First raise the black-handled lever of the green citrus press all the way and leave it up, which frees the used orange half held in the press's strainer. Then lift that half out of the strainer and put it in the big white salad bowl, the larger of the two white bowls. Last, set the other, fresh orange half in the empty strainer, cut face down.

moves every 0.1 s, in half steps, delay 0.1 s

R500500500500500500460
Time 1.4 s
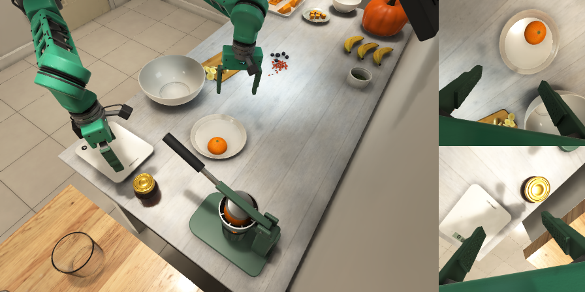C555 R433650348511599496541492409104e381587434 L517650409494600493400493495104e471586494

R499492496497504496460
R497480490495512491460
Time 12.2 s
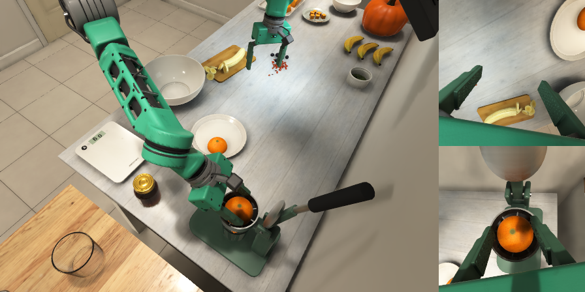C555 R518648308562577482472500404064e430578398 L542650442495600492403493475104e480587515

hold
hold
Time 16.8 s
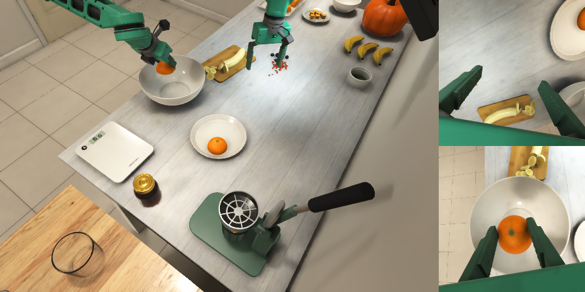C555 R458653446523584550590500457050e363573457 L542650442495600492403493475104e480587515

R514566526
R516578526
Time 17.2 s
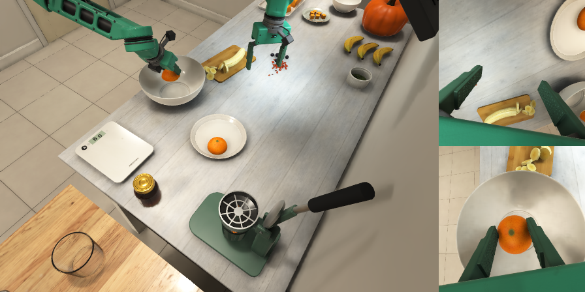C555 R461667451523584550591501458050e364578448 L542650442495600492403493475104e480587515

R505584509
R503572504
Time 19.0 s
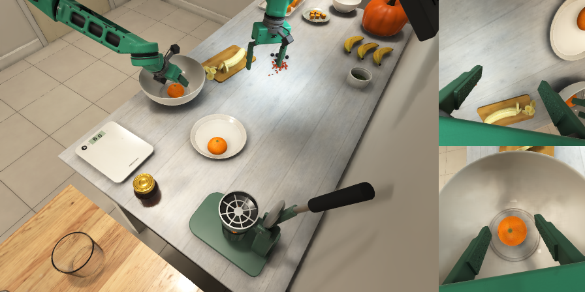C555 R464671449526584549589500454078e367579449 L542650442495600492403493475104e480587515

R533410445502518498500
R544434425504524497500
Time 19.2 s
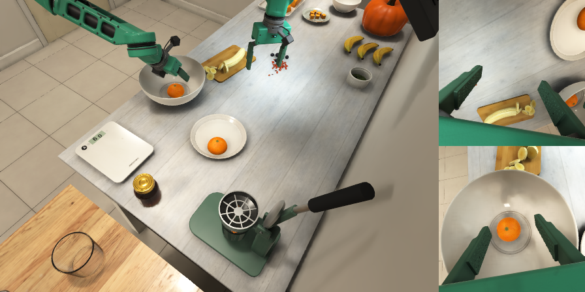C555 R467661444529583547586499449078e367578453 L542650442495600492403493475104e480587515

R554456412504528497500
R559480401504532497500
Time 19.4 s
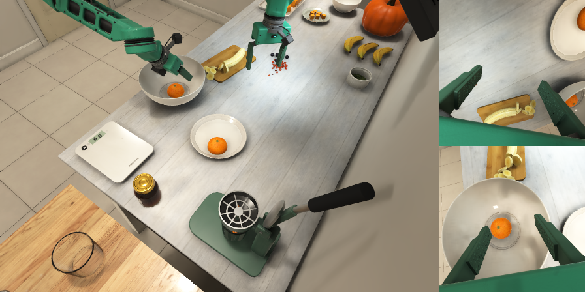C555 R472657435535582546581499441078e373580456 L542650442495600492403493475104e480587515

R558496397504532497500
R558504397504532497500
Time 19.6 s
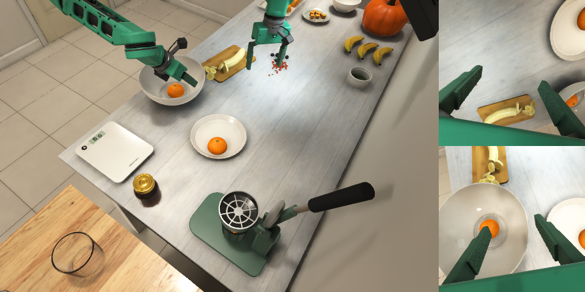C555 R479656423542581542572499430078e380583455 L542650442495600492403493475104e480587515

R560504395501534496500
R560504395501534496500
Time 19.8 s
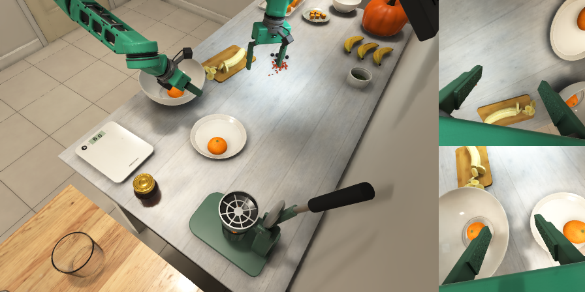C555 R483656415546580539566499425078e386586453 L542650442495600492403493475104e480587515

R558508395501534496500
R558514395501534496500
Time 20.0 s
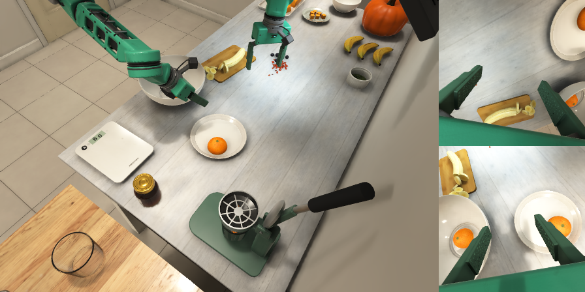C555 R489657405551579534556499417078e392588449 L542650442495600492403493475104e480587515

R556522399502532498500
R550540410502530498500
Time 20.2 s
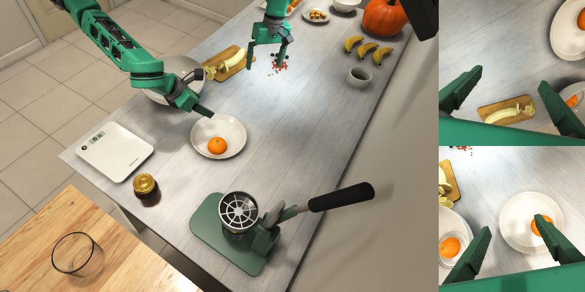C555 R495659395555578529547500412078e398590445 L542650442495600492403493475104e480587515

R542554423502528498500
R527558448502522498500
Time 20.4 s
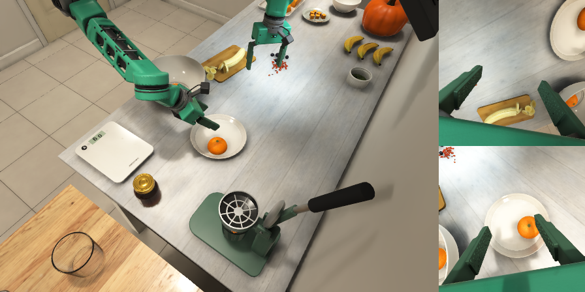C555 R499664386559577525539500408078e402591440 L542650442495600492403493475104e480587515

R516550469500514498500
R506532487
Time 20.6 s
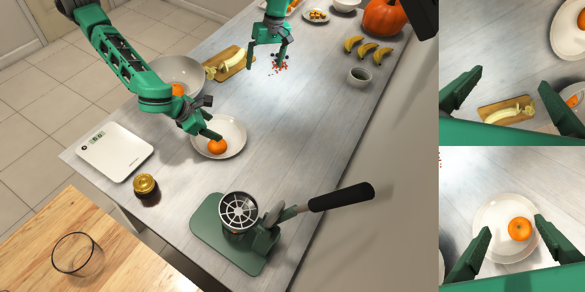C555 R501669383560577522534500406078e404592438 L542650442495600492403493475104e480587515

hold
hold
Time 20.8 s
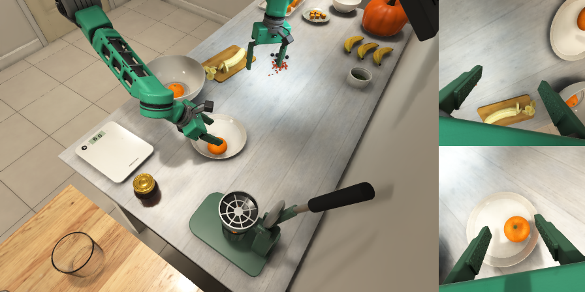C555 R501670382561577521533500406078e405592437 L542650442495600492403493475104e480587515

hold
hold
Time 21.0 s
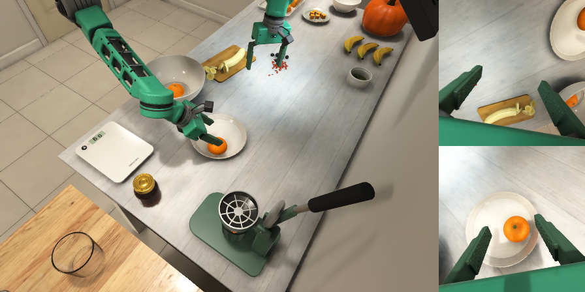C555 R501671382561577521533500406078e405592437 L542650442495600492403493475104e480587515

hold
R510520503500502500500
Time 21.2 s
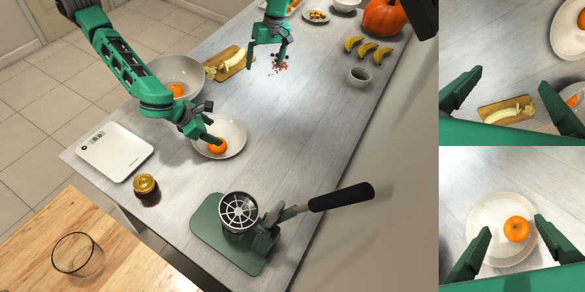C555 R501670382561577521533500406078e404592437 L542650442495600492403493475104e480587515

R519542505
R521556507
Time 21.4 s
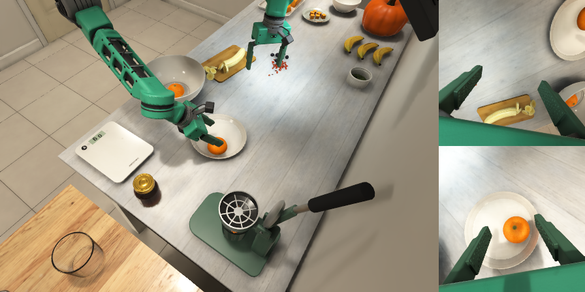C555 R503674383561577521532500405078e406593436 L542650442495600492403493475104e480587515

R515556504
R508550501
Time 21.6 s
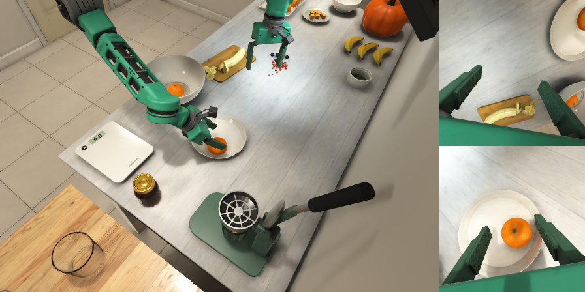C555 R505680383561577521532500405078e408593434 L542650442495600492403493475104e480587515

R502542502500500500461
R500524500
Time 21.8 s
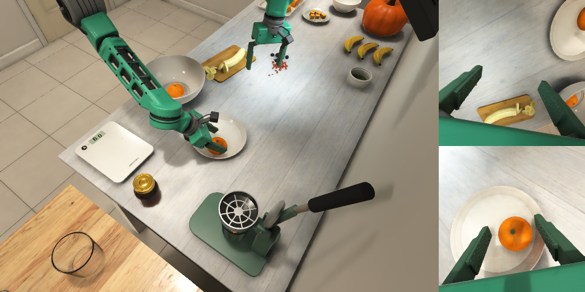C555 R505684383561577521532500405078e409593432 L542650442495600492403493475104e480587515

R498510500
R500502500
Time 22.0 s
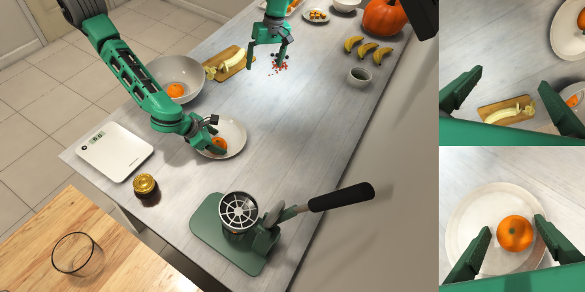C555 R505685383561577521532500405078e409593432 L542650442495600492403493475104e480587515

hold
hold
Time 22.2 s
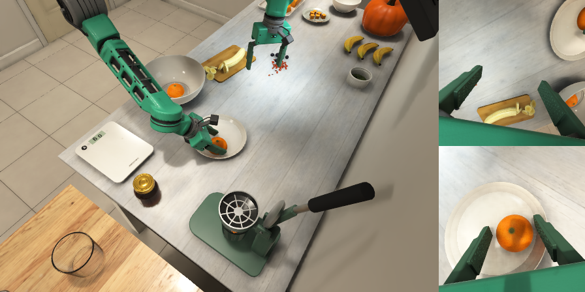C555 R505686384561577521532500405067e409593432 L542650442495600492403493475104e480587515

hold
hold
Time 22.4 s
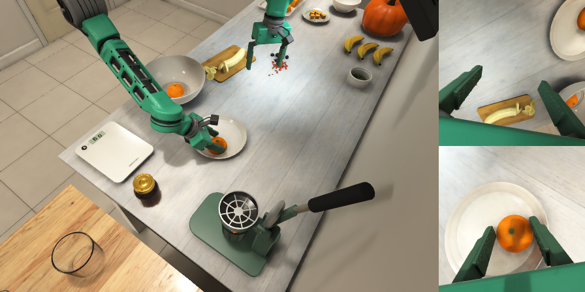C555 R505686384561577521532500405059e409593432 L542650442495600492403493475104e480587515

hold
hold
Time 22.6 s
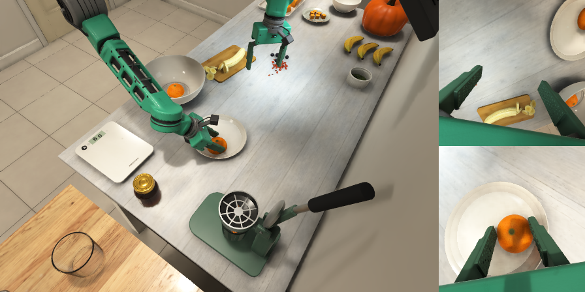C555 R505686384561577521532500405054e409593432 L542650442495600492403493475104e480587515

hold
R500478498
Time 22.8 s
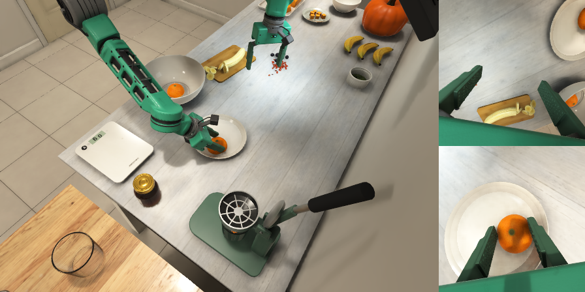C555 R505686384561577521532500405053e409593432 L542650442495600492403493475104e480587515

R500454498
R501424492500502500500
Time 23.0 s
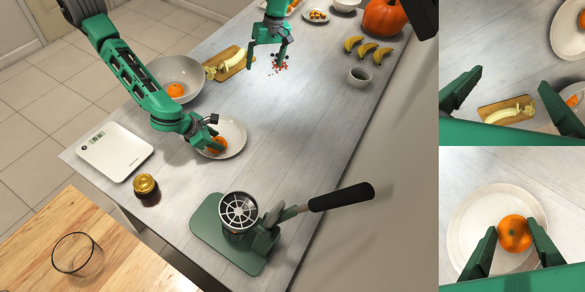C555 R505681383561577520532500405053e408593433 L542650442495600492403493475104e480587515

R504410483500504500500
R507400463500510500500
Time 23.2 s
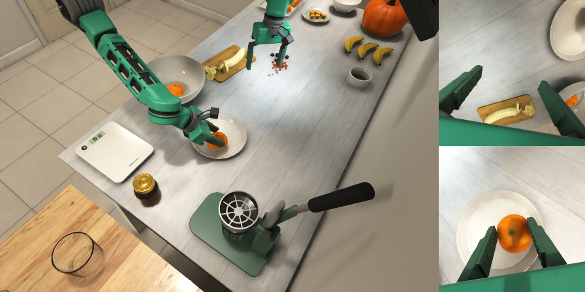C555 R505673382561577520531500405052e406592435 L542650442495600492403493475104e480587515

R512406440500516500500
R515416421500520500500
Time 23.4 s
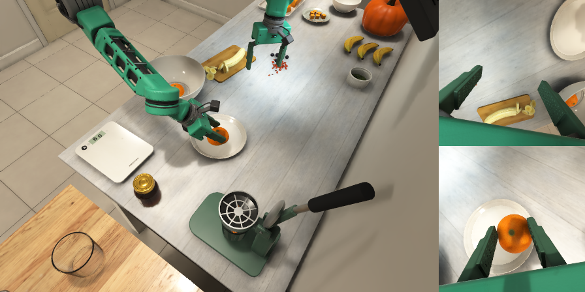C555 R506663377562577516526500403052e406592435 L542650442495600492403493475104e480587515

R516426411500524500500
R517430405500526500500
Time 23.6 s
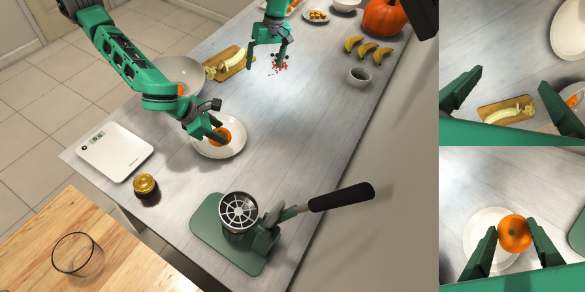C555 R508656368563577512518500402052e409591433 L542650442495600492403493475104e480587515

R516432401500526500500
R516432401500526500500
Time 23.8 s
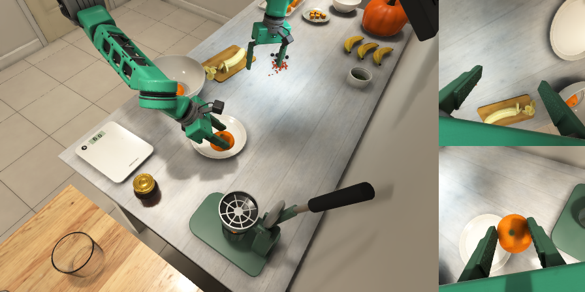C555 R510649359564577506509500400052e411591429 L542650442495600492403493475104e480587515

R516434401500526500500
R516442397500526500500
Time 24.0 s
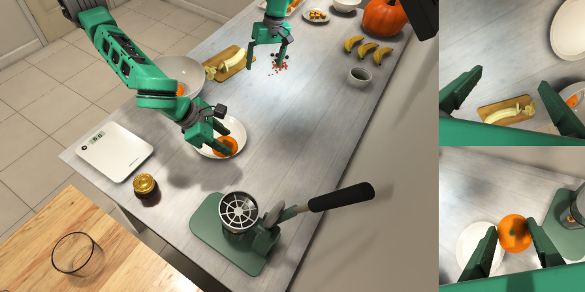C555 R511643349564577501501500400052e414590424 L542650442495600492403493475104e480587515

R517454393500526500500
R518468386498524500500
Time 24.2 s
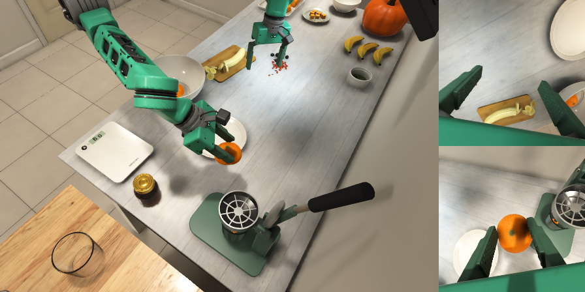C555 R513638338564577495492501400052e418588419 L542650442495600492403493475104e480587515

R518482384498524500500
R516496389498522500500
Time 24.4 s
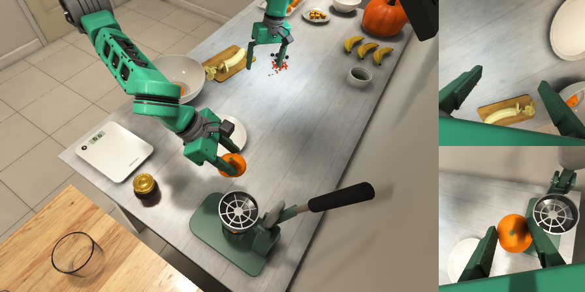C555 R515636327563577490484500401051e422586412 L542650442495600492403493475104e480587515

R515506395500520500500
R512508413500516500500
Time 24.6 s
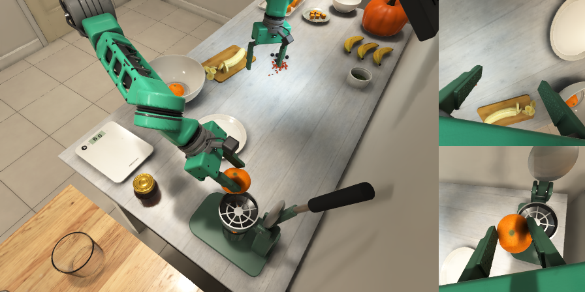C555 R516636316563577486478501403051e426583405 L542650442495600492403493475104e480587515

R509506436498512500500
R503506467498508500500
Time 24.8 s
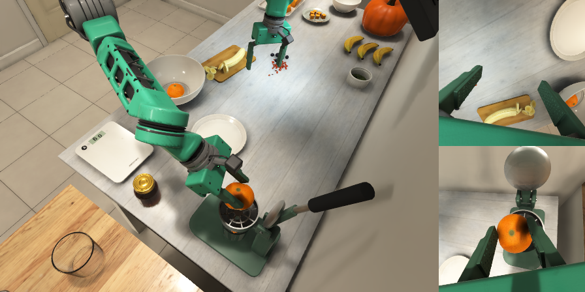C555 R517637309562577483473500404051e429581400 L542650442495600491403493475104e480587515

R501504490
hold
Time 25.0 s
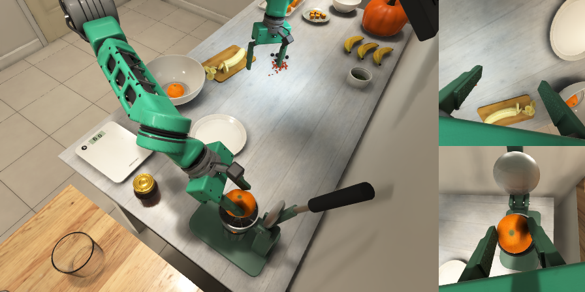C555 R517637308562577482472500404051e429581400 L542650442495600492403493475104e480587515

hold
hold
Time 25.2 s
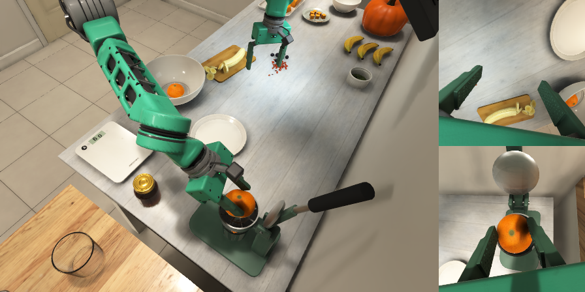C555 R517637308562577482472500404051e429581400 L542650442495600492403493475104e480587515

R502524500
R502546500
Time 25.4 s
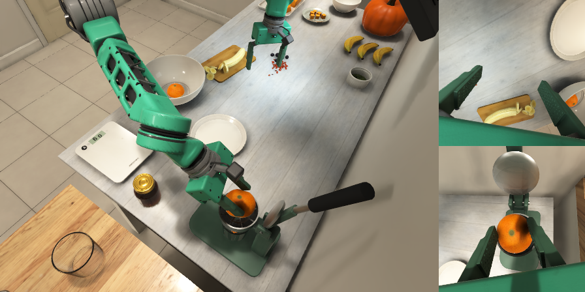C555 R518638308562577482472500404051e429581399 L542650442495600492403493475104e480587515

R500556500
R500546500500500500511
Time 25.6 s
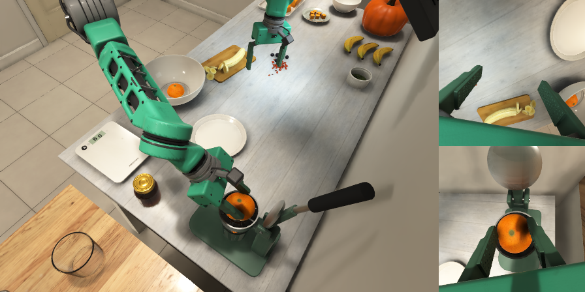C555 R518645308562577482472500404051e430581399 L542650442495600492403493475104e480587515

R500528500
R500512500
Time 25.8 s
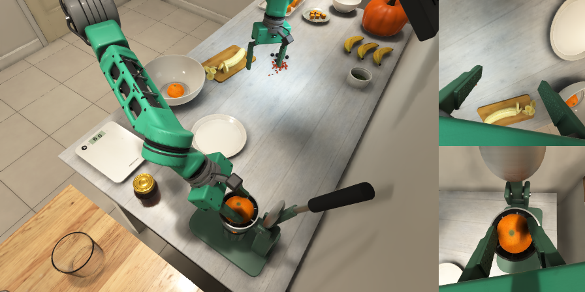C555 R518648308562577482472500404054e430581398 L542650442495600492403493475104e480587515

hold
hold
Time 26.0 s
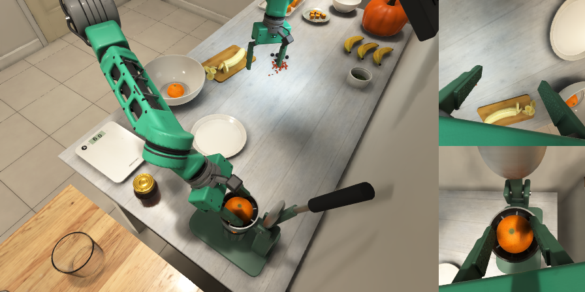C555 R518648308562577482472500404062e430581398 L542650442495600492403493475104e480587515

hold
hold
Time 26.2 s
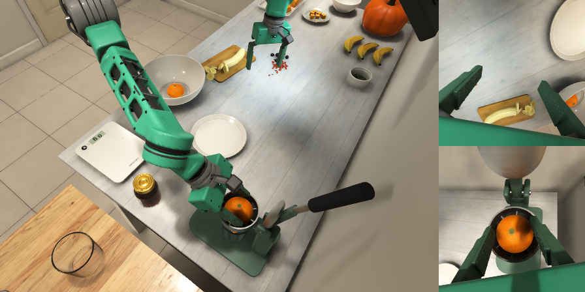C555 R518648308562577482472500404062e430581398 L542650442495600492403493475104e480587515

hold
R500476500
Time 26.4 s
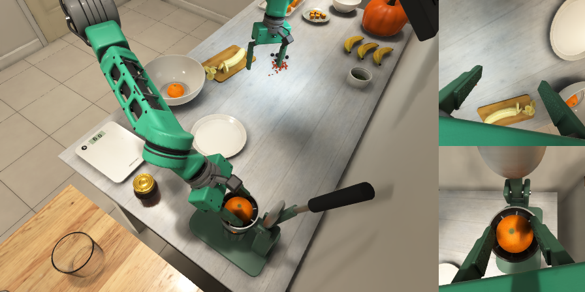C555 R518648308562577482472500404062e430581398 L542650442495600492403493475104e480587515

R494452501500500500540
R473434508500500500540
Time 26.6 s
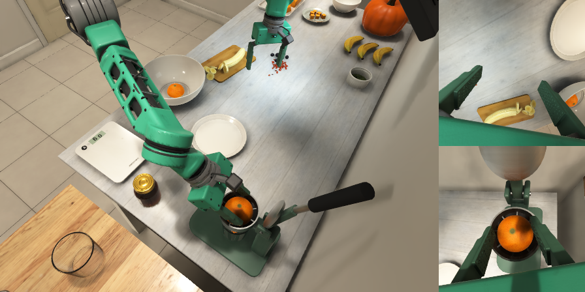C555 R518643308562577482472500404062e429581399 L542650442495600492403493475104e480587515

R444432516500500500540
R422436523500498500540e456524545
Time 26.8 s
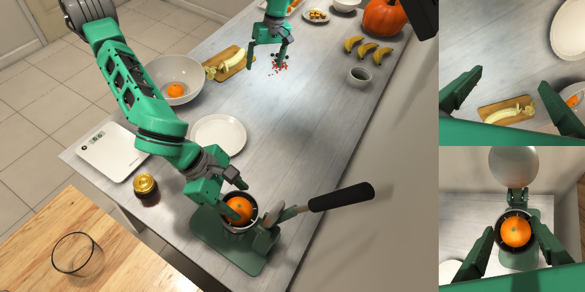C555 R513637309562577482472500404069e426582402 L542650442495600492403493475104e480587515

R415440526500498500535e458522546
R424450523e465516539
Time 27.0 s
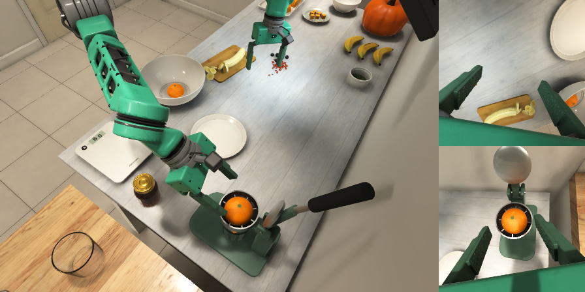C555 R504631312562577482472500404087e422585407 L542650442495600492403493475104e480587515

R440460517
R467480509
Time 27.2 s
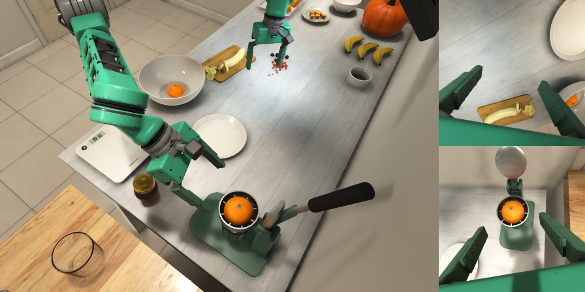C555 R498626314562577482472500404104e419586411 L542650442495600492403493475104e480587515

R486492504
hold
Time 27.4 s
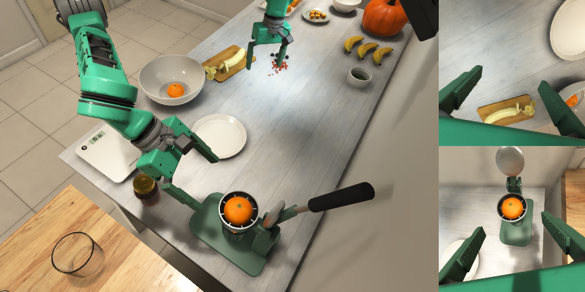C555 R496626314562577482472500404104e418586411 L542650442495600492403493475104e480587515

hold
hold
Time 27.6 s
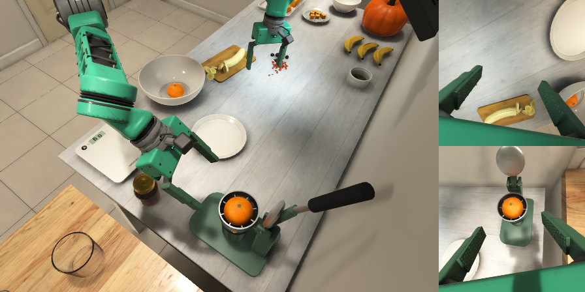C555 R496625314562577482472500404104e418586411 L542650442495600492403493475104e480587515

hold
hold
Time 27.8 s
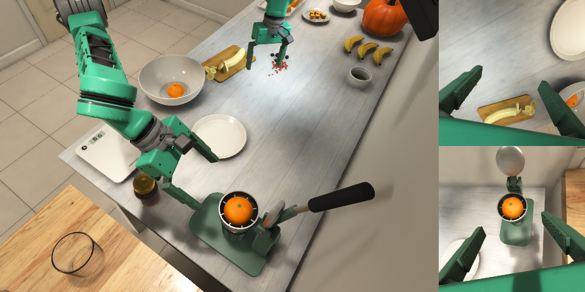C555 R496625314562577482472500404104e418586411 L542650442495600492403493475104e480587515

hold
hold
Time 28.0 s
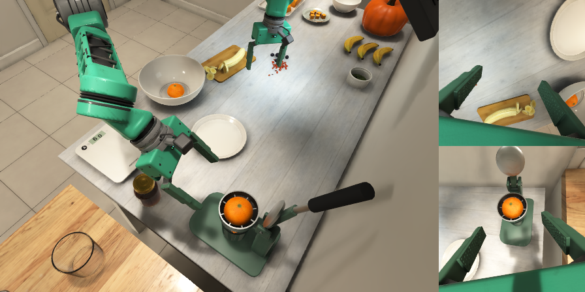C555 R496625314562577482472500404104e418586411 L542650442495600492403493475104e480587515

hold
hold
